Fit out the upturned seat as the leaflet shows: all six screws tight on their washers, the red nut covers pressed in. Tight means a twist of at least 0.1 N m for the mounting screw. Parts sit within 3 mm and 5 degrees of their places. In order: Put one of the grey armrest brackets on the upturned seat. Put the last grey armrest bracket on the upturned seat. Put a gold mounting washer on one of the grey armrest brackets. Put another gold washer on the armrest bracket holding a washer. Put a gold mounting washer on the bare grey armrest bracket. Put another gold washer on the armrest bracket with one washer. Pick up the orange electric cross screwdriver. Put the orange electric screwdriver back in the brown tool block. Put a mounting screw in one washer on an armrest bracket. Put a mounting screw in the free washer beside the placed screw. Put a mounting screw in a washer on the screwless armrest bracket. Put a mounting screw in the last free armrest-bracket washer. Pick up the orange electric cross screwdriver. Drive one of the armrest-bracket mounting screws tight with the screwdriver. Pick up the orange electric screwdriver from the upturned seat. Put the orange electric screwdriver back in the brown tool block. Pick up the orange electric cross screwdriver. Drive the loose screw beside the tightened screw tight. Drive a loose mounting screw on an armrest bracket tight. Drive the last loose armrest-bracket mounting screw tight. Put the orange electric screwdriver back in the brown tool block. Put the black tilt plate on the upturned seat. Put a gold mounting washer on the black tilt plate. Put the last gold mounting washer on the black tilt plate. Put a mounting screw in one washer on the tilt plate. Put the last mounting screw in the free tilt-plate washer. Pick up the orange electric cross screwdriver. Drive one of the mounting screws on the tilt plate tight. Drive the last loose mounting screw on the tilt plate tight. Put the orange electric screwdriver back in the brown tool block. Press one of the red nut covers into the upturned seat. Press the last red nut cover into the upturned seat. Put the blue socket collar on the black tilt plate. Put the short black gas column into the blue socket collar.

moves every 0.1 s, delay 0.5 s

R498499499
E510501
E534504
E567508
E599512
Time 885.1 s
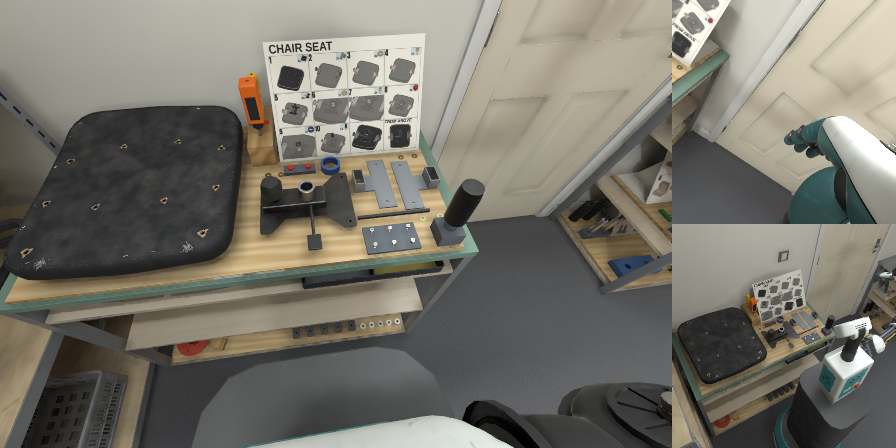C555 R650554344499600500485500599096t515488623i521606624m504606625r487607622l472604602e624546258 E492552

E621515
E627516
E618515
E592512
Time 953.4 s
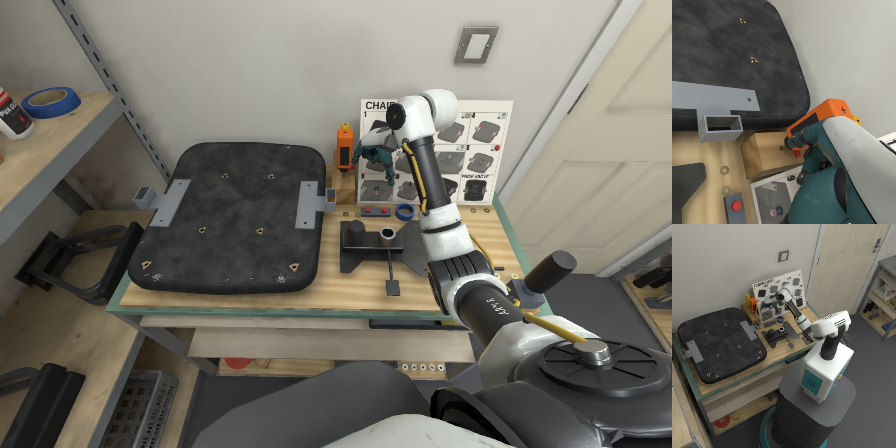C552 R526624388499600500426499567071t515488623i516605624m507543574r490540566l479539560e554615304 E480550

hold
hold
hold
hold
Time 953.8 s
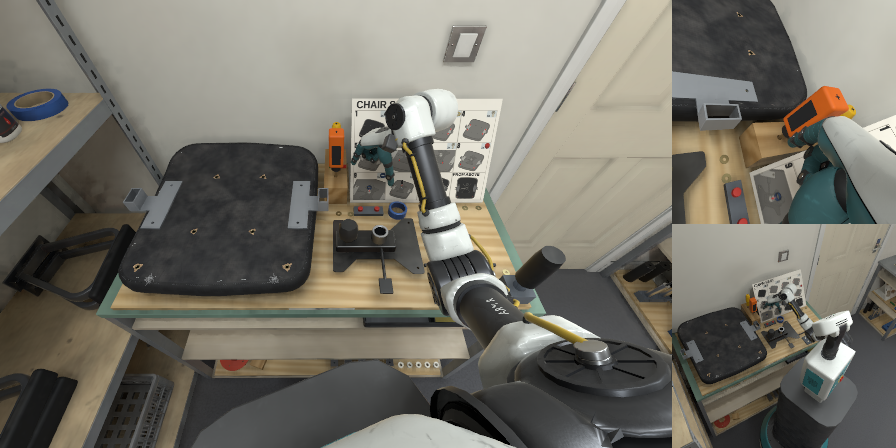C552 R521621385499600500425499566071t515488623i516605624m507543574r490540566l479539560e552612302 E480550

R504499499500503500500t500513502i499493502
R510499498500507500500t500517500i499489502
R517500497500512500500t500515498i500489501
R522501496500515500500t500510493i500489496
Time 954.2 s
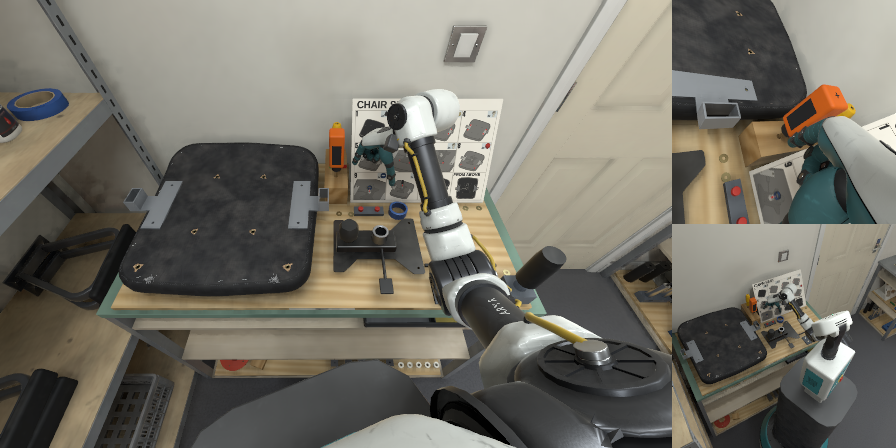C552 R522622385499600500425499566071t515488623i516605624m507543574r490540566l479539560e553612302 E480550

R526501496500517500500t500511486i500490492
R527502496500518500500t501510485i501487482
R527501497500518500500t501511489i501489486
R526501497500518500500t501511495i501490491
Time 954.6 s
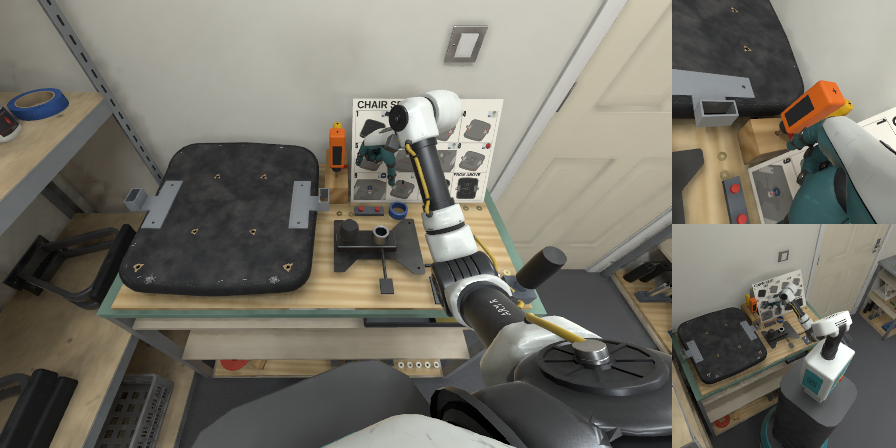C552 R524622385499600500428499569058t515498625i515599626m507543574r490540566l479539560e555613301 E480550

R527501497500518499500t500506499i500496498
R527502496500518499500t500504498i501494498m500500499r500500499l500500499
R527502496500518500500t500500499i501495500m499500500r500499500l501500500
R527501496500518500500r500500501
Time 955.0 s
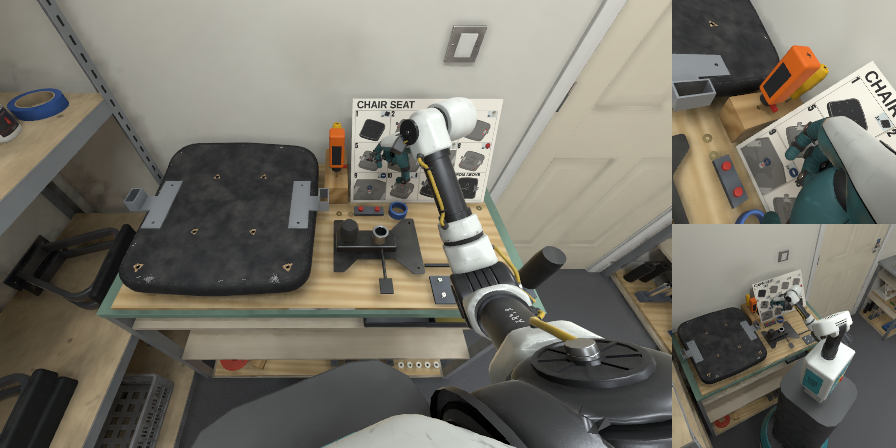C552 R535623384499600500446499584034t516514612i515583617m507543574r490540566l479539560e563614297 E480550

R528502497500519500500t500500501r500500501l500500501
R528503497500519499500t500503499i500496498m500500499r500500499l500501500
R527503497500518499500t501510498i501490496m501500497r500500497l500500498
R527502496500518499500t501501500i500501500m501500500r501500500l500500499
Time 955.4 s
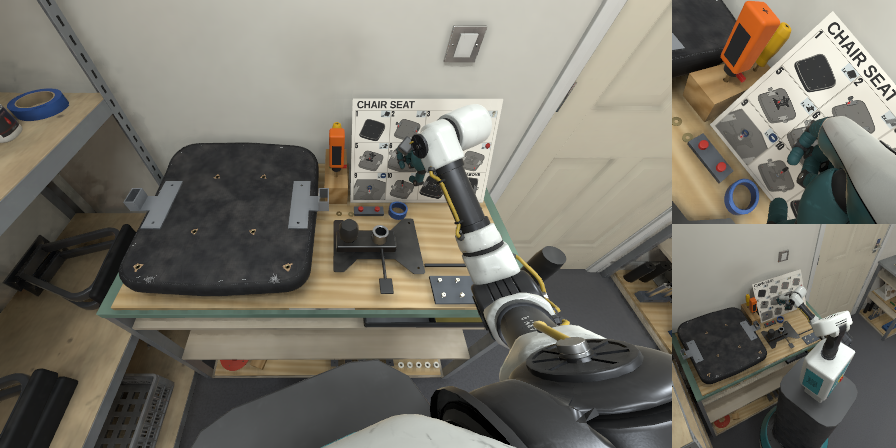C552 R546624383499600500469500595020t516523607i516573608m507543574r490540566l479539559e571614292 E480550

R527502496500518500500t500498501r500500501l500500501
R527502497500518500500i499506502l500500501
R527502497500518500500
R527502498500518499500
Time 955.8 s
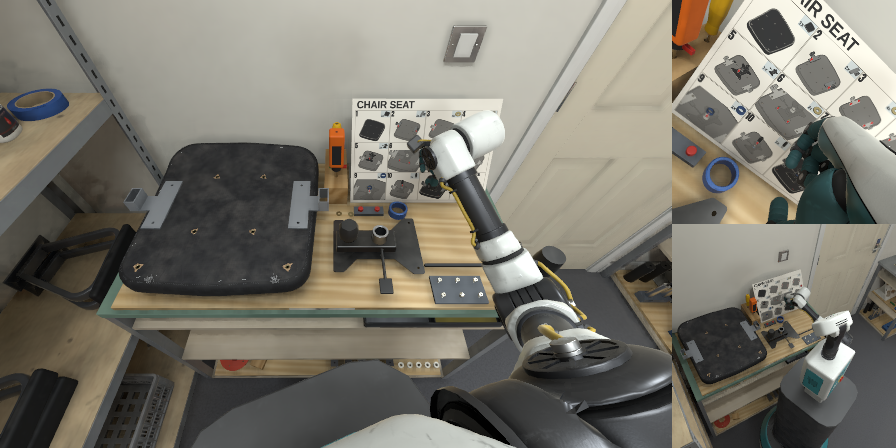C552 R558626383499600500495500600017t516524606i517569608m506543574r490540566l479539560e579613288 E480550

R526504499500518499500
R524507500500518500500
R523509502500518500500
R522511504500519499500
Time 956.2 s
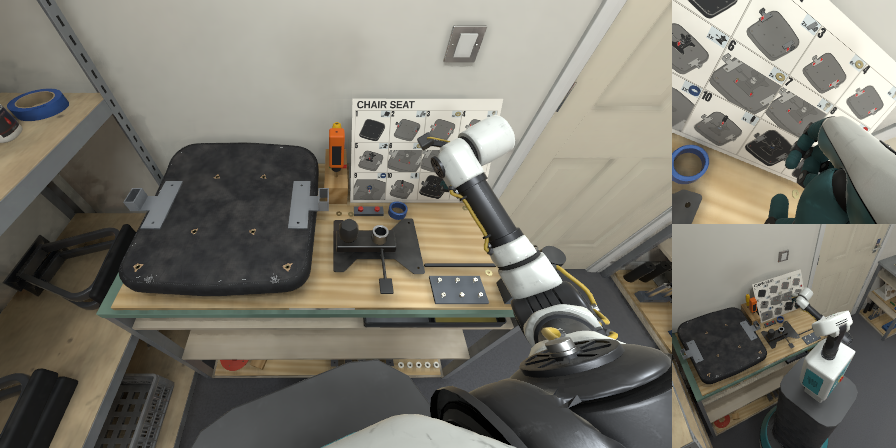C552 R569627381499600500521500598016t517525606i517569607m507543574r490540566l479539560e584611286 E480550

R521514507500519499500
R520517510500518500500
R521520513500518500500
R520523514500518499500
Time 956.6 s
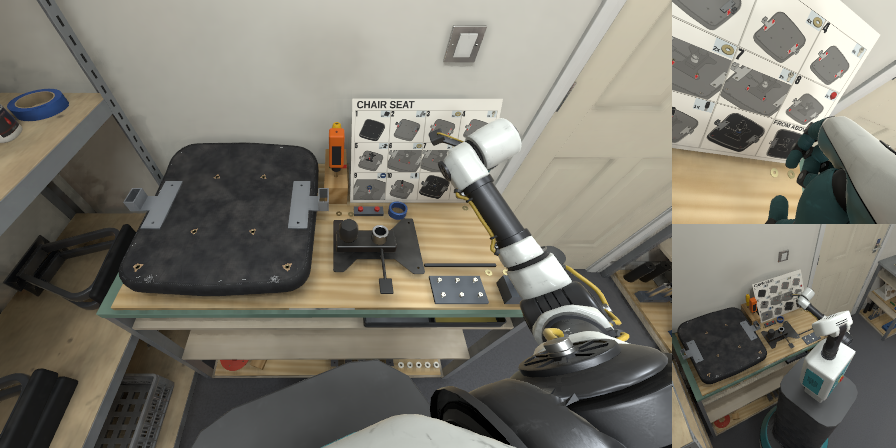C552 R580630381499600501545500589016t517525606i517569608m507543574r490540566l479539559e587609285 E480550

R520527517500518499500
R519530518501517499500
R514531515501513499500
R509529510501508499500
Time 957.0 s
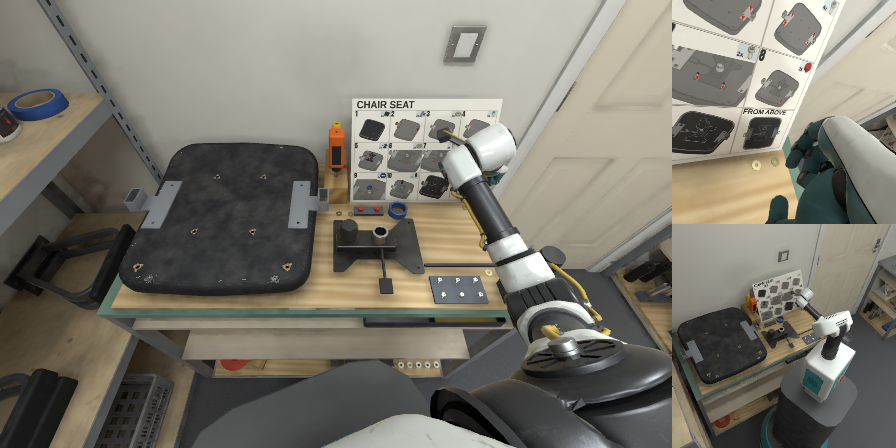C552 R590636384499600500567500574016t517525606i517569608m507543574r490540566l479539559e581611288 E480550

R504523507501504499500
R501516504
R499508501
hold
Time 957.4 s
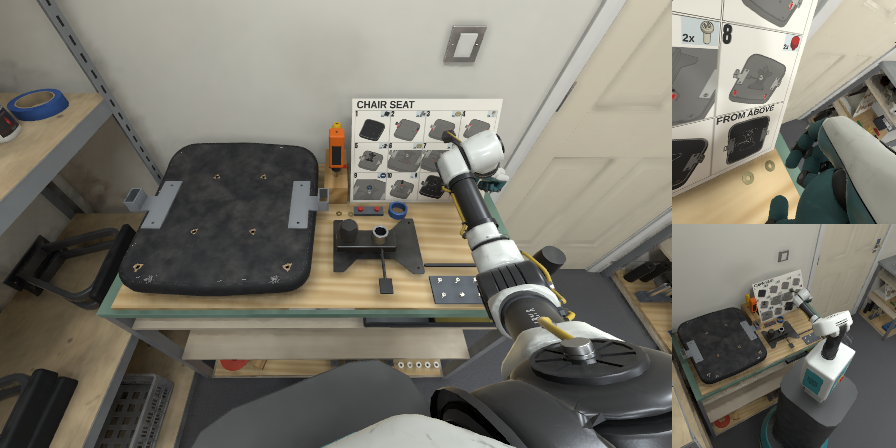C552 R598647391499600500583500555016t517525606i517569608m507543574r490540566l479539559e570610297 E480550

R499499499500500500500
hold
hold
hold
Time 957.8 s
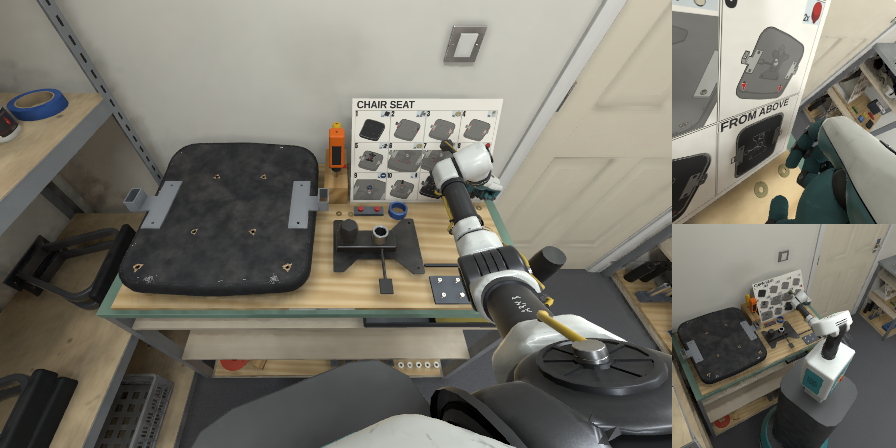C552 R601658394500600500587500549016t517525606i517569608m507543574r490540566l479539559e564608302 E480550

R500497498
hold
R500499498500502500500
R500501498500504500500
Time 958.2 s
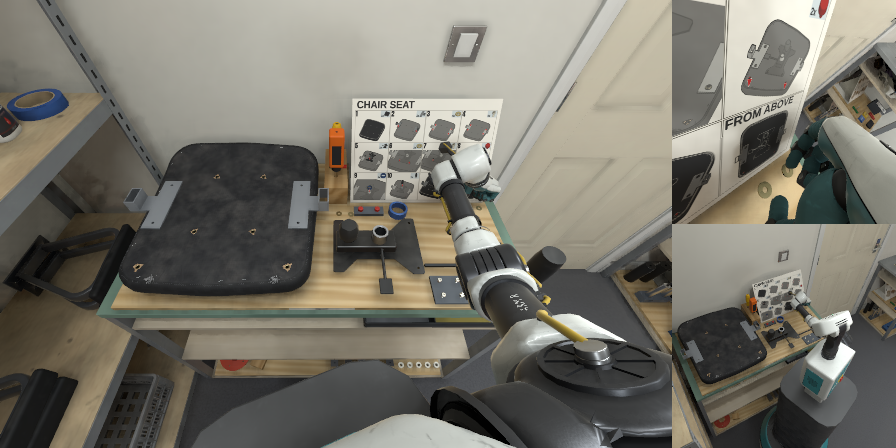C552 R601659395500600500587500548016t517525606i517569608m507543574r490540566l479539559e563608303 E480550

R499502498500506500500
R500503498501507500500
R499504498501508500500
R500504498500507500500
R500503499500507500500
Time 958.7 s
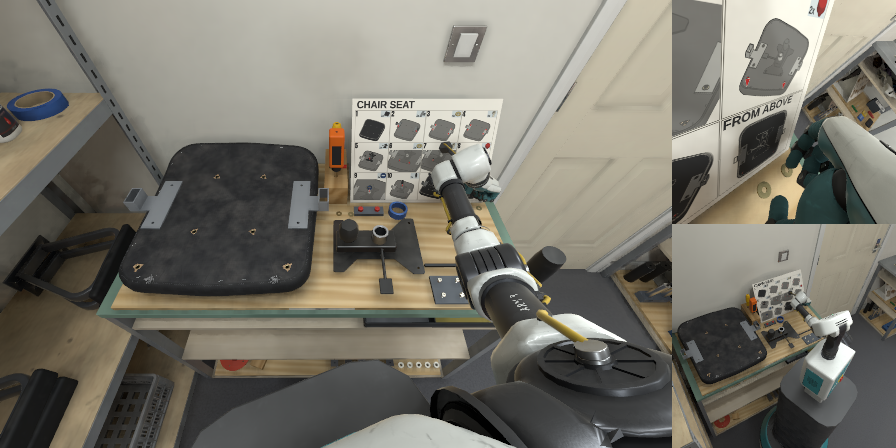C552 R601660395500600500588500547016t517525606i517569608m507543574r490540566l479539559e563608303 E480550

R500504499500507500500
R499504499500505500500
R500504498500503500500
R500504498500503500500
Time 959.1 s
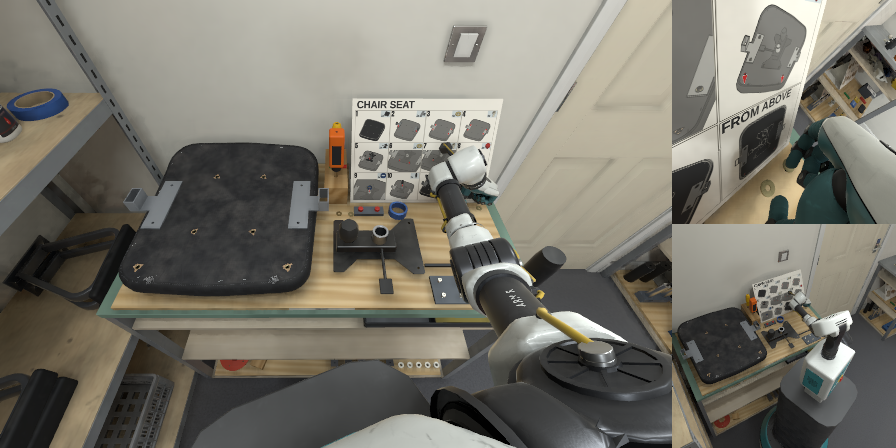C552 R601662394500600501593500538016t517525606i517569608m507543574r490540566l479539559e561607305 E480550

R500504498
R499504498
R500503497
hold
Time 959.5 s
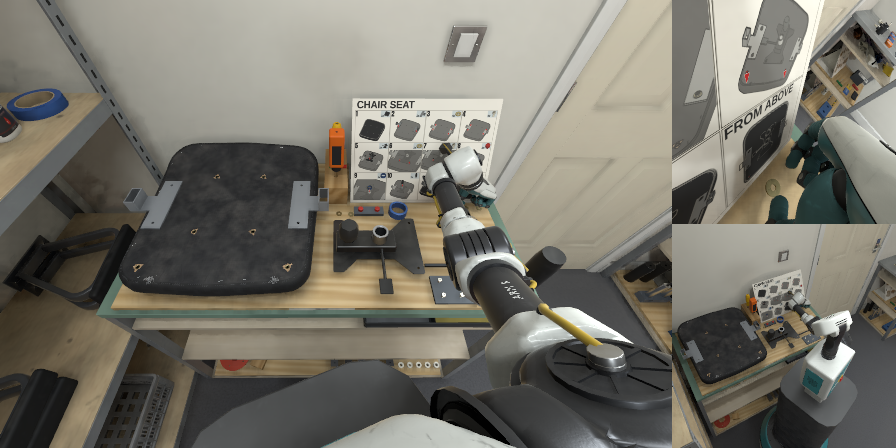C552 R601664395500600501595500530016t517525606i517569608m507543574r490540566l479539559e558604309 E480550

hold
R499498498
hold
hold
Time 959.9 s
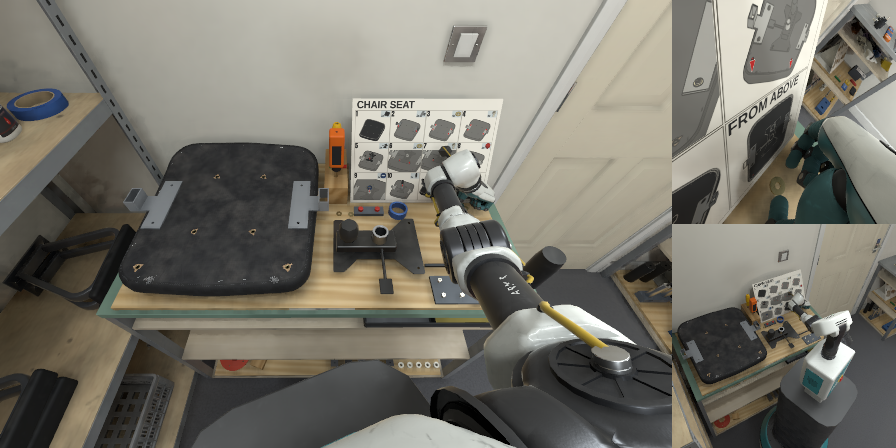C552 R601667394499600500596500528016t517525606i517569608m507543574r490540566l479539559e556602311 E480550

hold
R498499497
R497500497
R497501498
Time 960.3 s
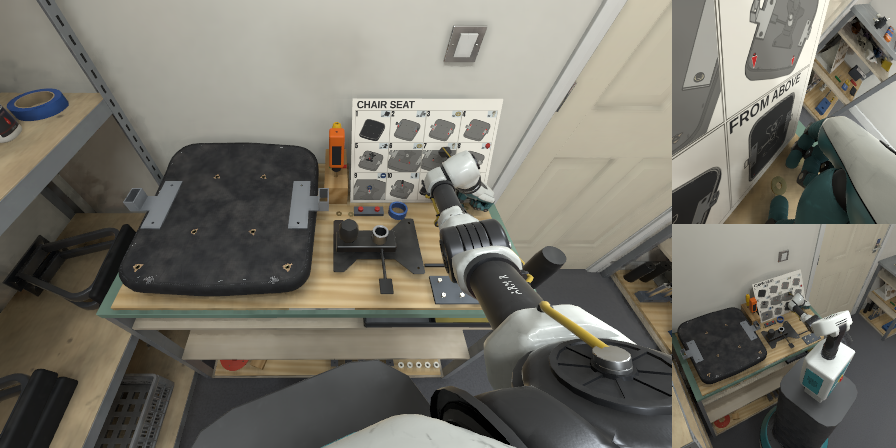C552 R601668394500600501596500528016t517525606i517569608m507543574r490540566l479539559e556601311 E480550

hold
R499499498
R499499498
R499499497
R499499498
hold
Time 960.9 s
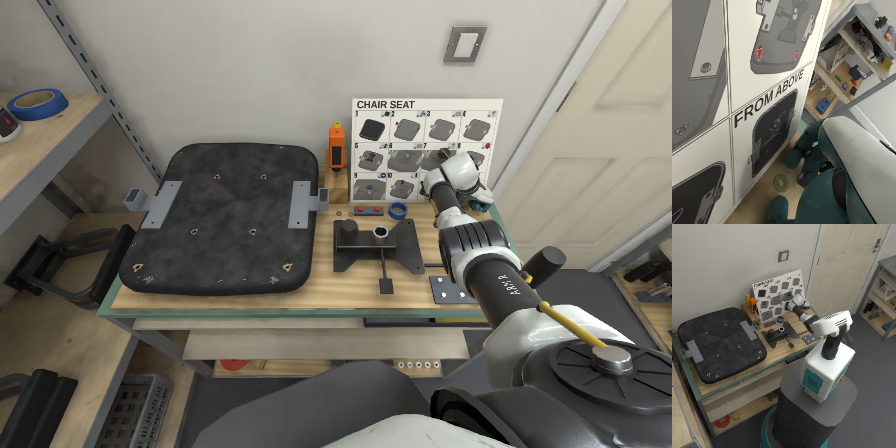C552 R601669394500600501596500528016t517525606i517569608m507543574r490540566l479539559e555601311 E480550

hold
hold
R499498498501500499500i500500501
hold
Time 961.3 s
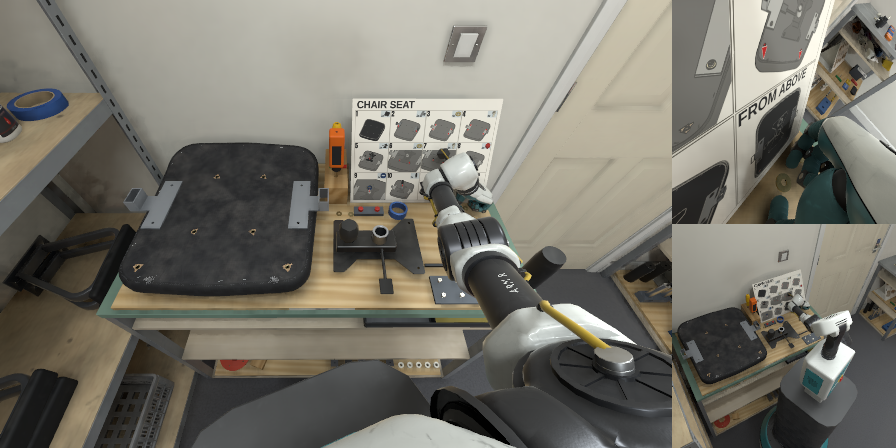C552 R601669394500600501596500528016t517525606i517569607m507543574r490540566l479539559e555601311 E480550

R500499498500500498500
Ri500501501
hold
hold
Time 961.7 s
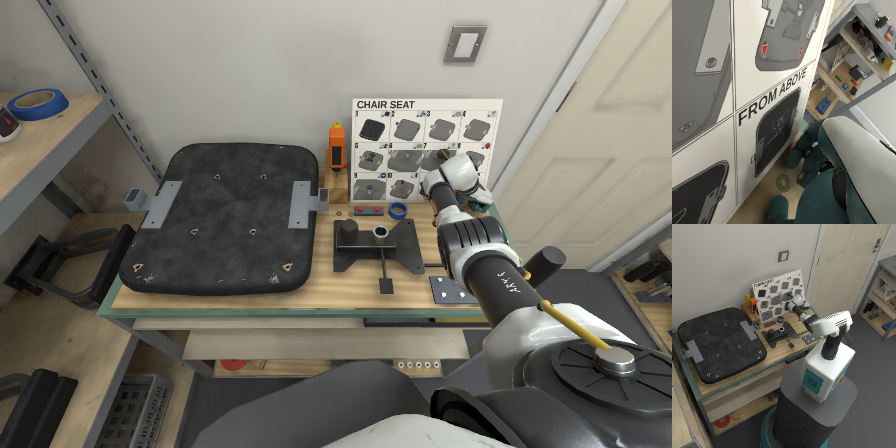C552 R601669395500600501596500528016t517525606i517569607m507543574r490540566l479539559e555600312 E480550

R500498497501500500500
hold
hold
Ri499502501
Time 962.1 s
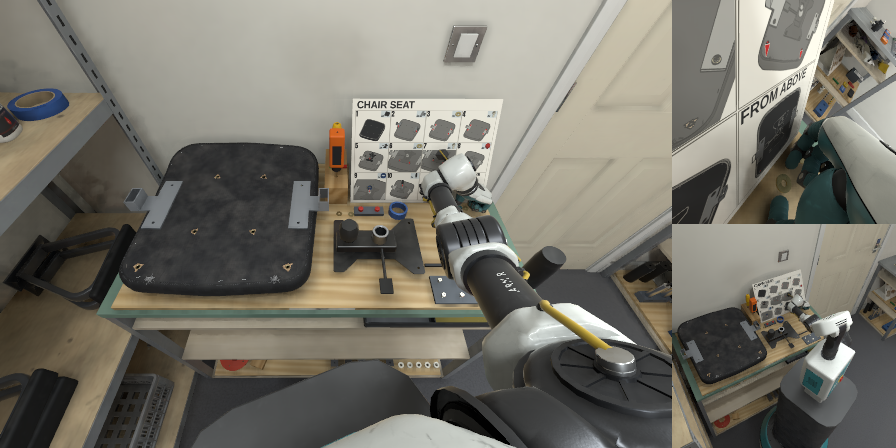C552 R601669395502600501596498528016t517525606i517568607m507543574r490540566l479539559e554600312 E480550

hold
Rt501500501
hold
Rt501505500i500496501
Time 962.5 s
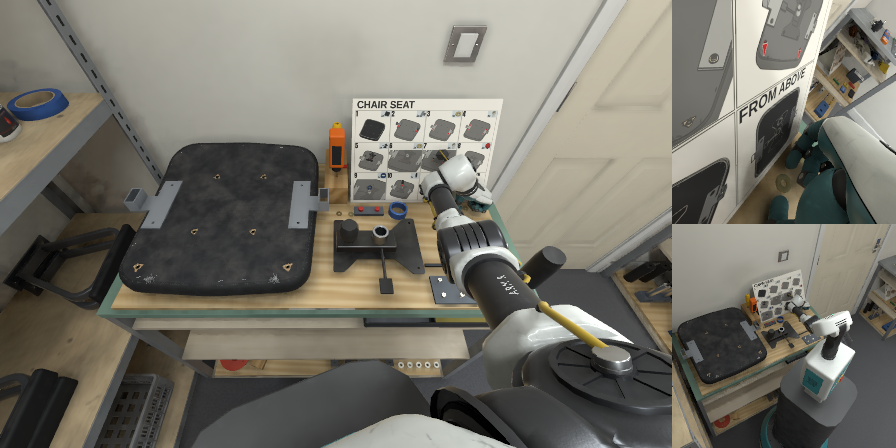C552 R601669395502600502596498528016t517524606i517569608m507543574r490540566l479539559e555602311 E480550

R499499498i501495500
Ri501494500
Rt500502500i501494500
hold
Rt500502500i501495500
Rt500502500i500495500
Rt500503500i500495500
R499498498t500504500i500495500
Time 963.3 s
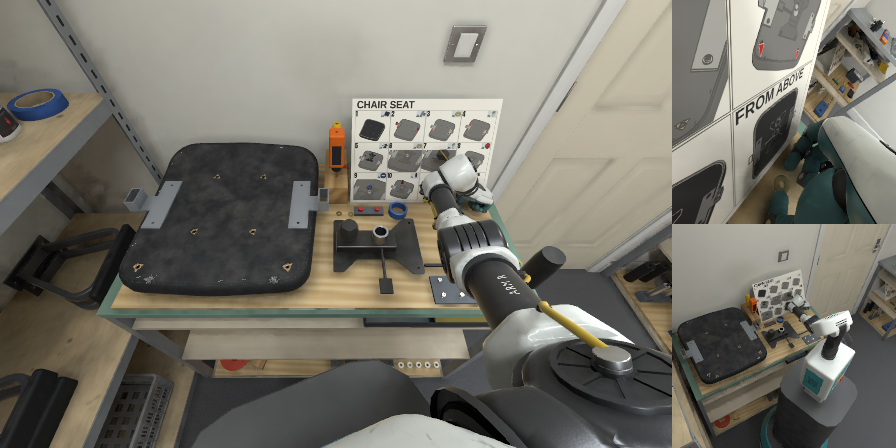C552 R602669395502600502596498528010t518529606i518565608m507543574r490540566l479539559e555602311 E480550

Rt500501499i500499499
Rt501503498i501496498m500500498r500501498l500500498
Rm500500497r500500497
R499498498t500504498i501495498m500500497l501500497
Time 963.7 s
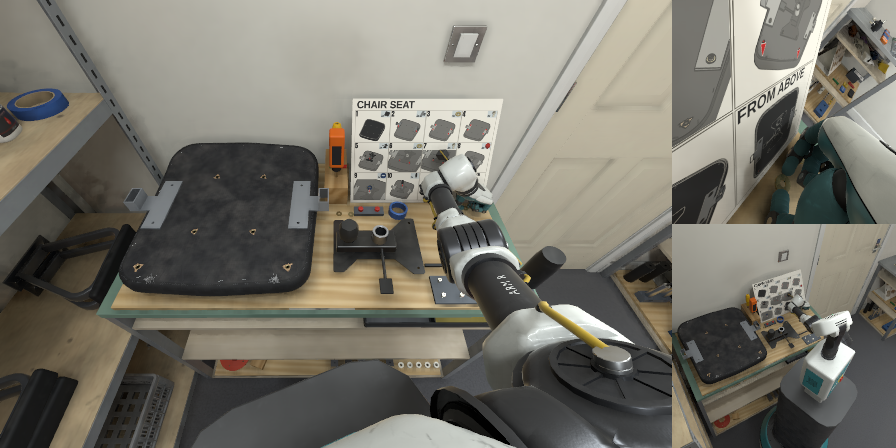C552 R601669395502600502596498528005t518531606i519559608m507543574r490540566l479539559e555602311 E480550

R499496498m500500497r500500497
R499493498m500500497r500500497l501501498
R499490498m500500497l500500498
R498487498m500500497r500500497l500500498
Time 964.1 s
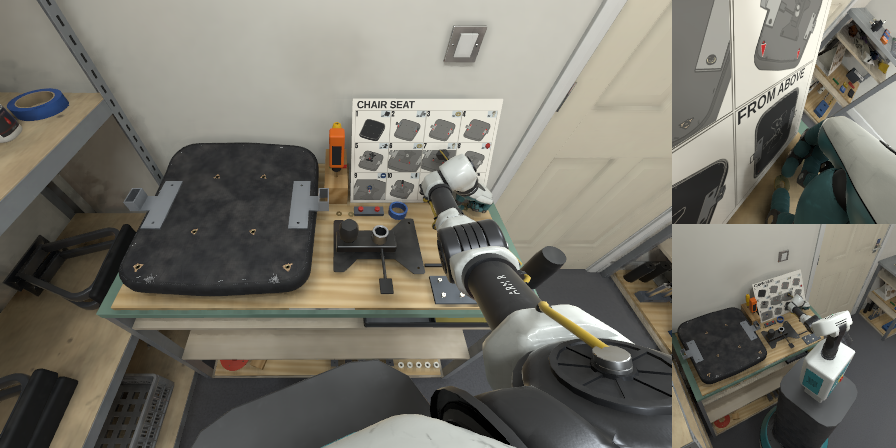C552 R601669395502600502596498528004t518531607i518559608m507543573r490541565l479539558e555602311 E480550

R499487498
R499487498m500500497r500501498l500501498
R499488498
R499490498
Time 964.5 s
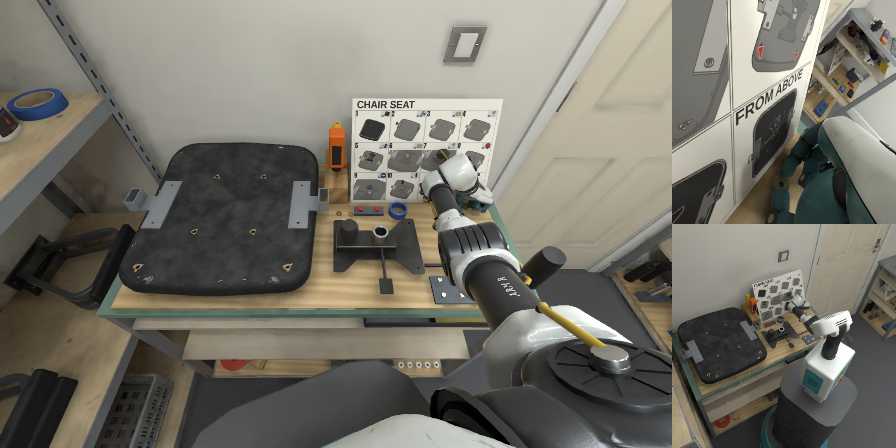C552 R601668394502600502596498528004t518532607i518559609m507543569r490540561l479540556e555602310 E480550

Rm500501499r500501499l500501499
R500496498
hold
hold
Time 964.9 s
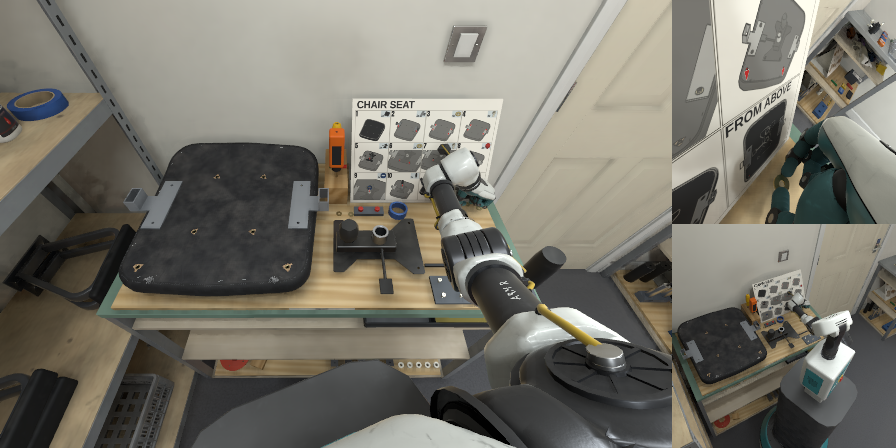C552 R601664394502600502596498528004t518532607i518559609m507543566r490541559l479540553e557604308 E480550

hold
hold
hold
R500497499
hold
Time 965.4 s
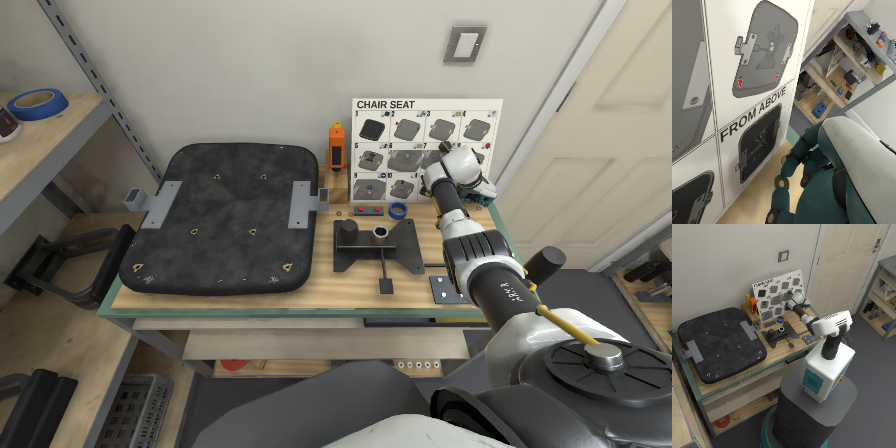C552 R601662394502600502596498528004t518532607i518559609m507544564r490542558l478541552e558605308 E480550

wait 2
R498491494500498500500
R495484490500494500500
R492477486499490501500
R489473484499487501500
R487474485499485501500
R484477487499483501500
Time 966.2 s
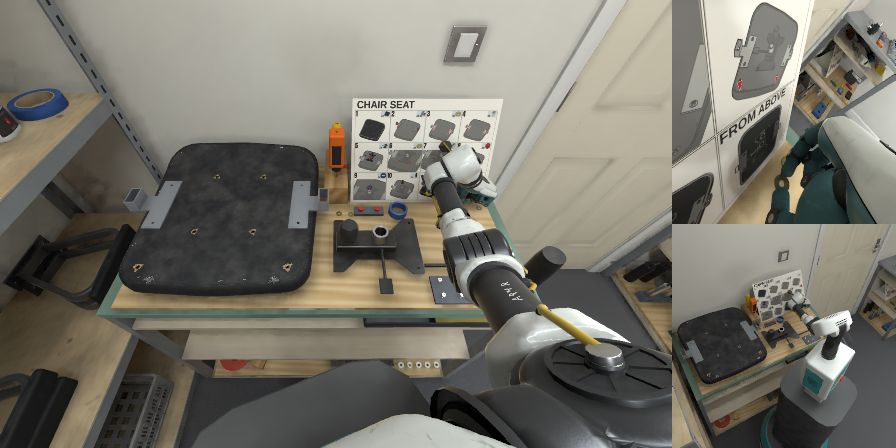C552 R601662394502600502596498528004t518532607i518559609m507544564r490542558l478541552e558604308 E480550

R482481489499483501500
R480484491499484501500
R478486492500484500500
R478487493500484500500
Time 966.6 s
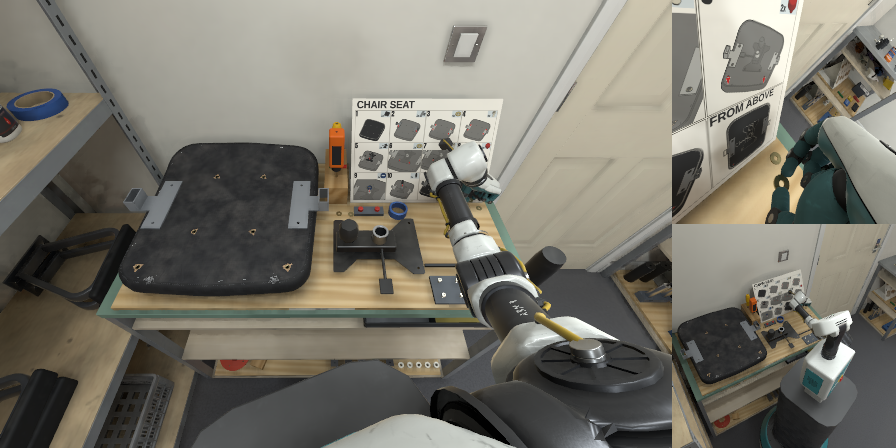C552 R599654390501600501592498540004t518532607i518559609m507544564r490542558l478541552e565611299 E480550

R478488494500483500500
R478488495500483501500
R477489495500484501500
R477490495500484500500
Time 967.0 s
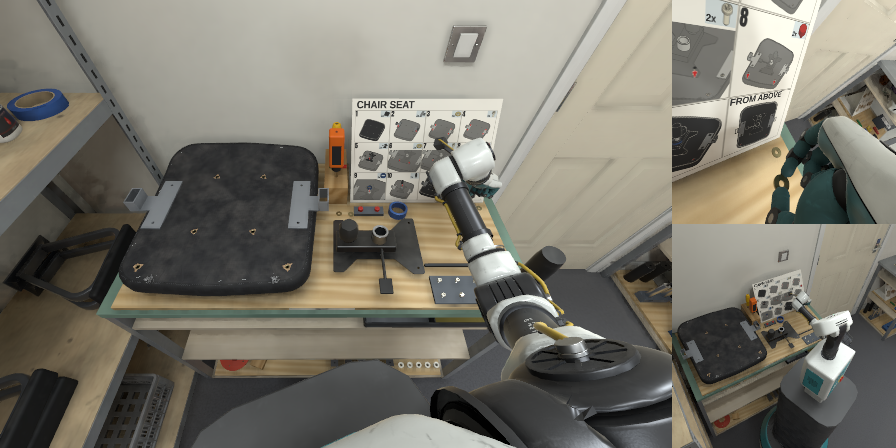C552 R592647386500600500580499560004t518532607i518559609m507544564r490542558l478541552e572615291 E480550

R477490495500484500500
R477489495500483500500
R478488495500483500500
R478488495500484501500
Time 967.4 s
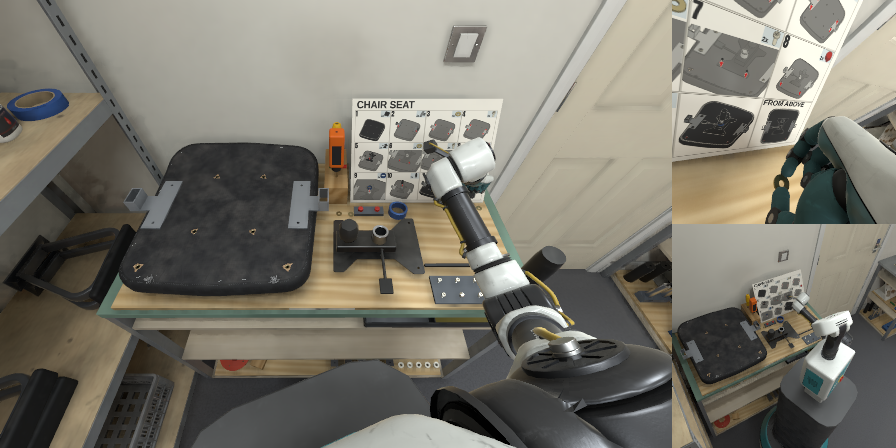C552 R583643384500600501564499577004t518532607i518559609m507544564r490542558l478541552e575616287 E480550

R478489495500484501500
R477489495500484500500
R476489496500483500500
R476490496500484501500
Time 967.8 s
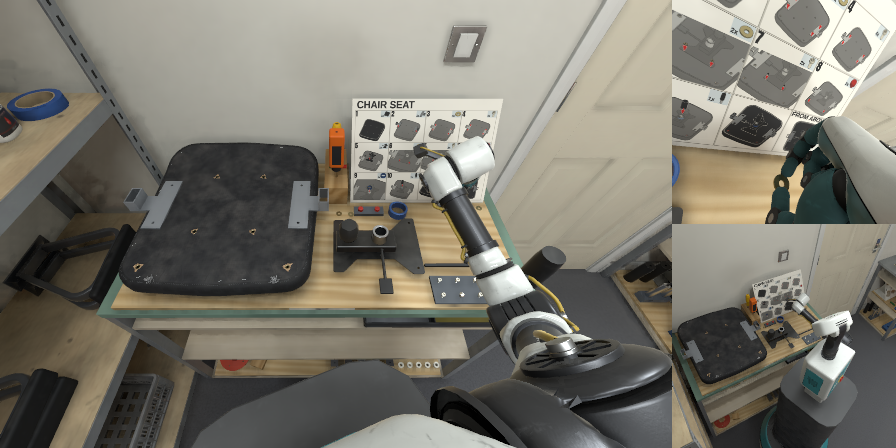C552 R574639382500600501545499590004t518532607i518559609m507544564r490542558l478541552e576617285 E480550

R478490496500484501500
R478489495500484500500
R478488496500483500500
R478489496500484500500
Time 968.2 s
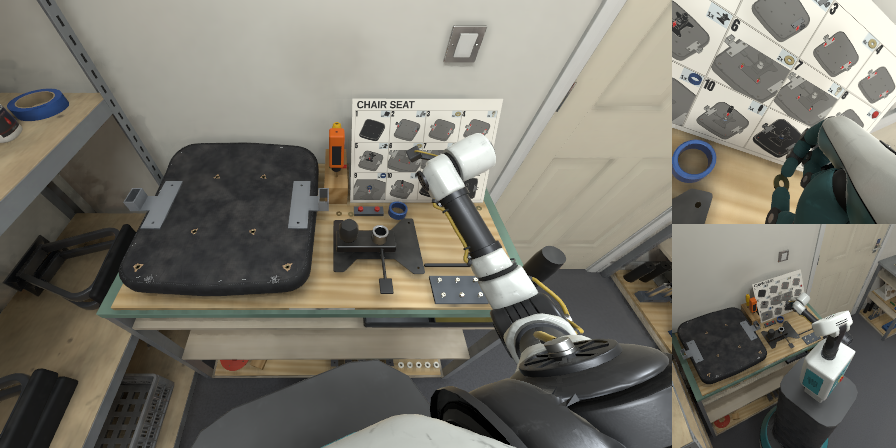C552 R565635381500600501523499597004t518532607i518559609m507544564r490542558l478541552e577617284 E480550

R480490496500486500500
R482492496500488500500
R486493496500490501500
R490494497500493501500
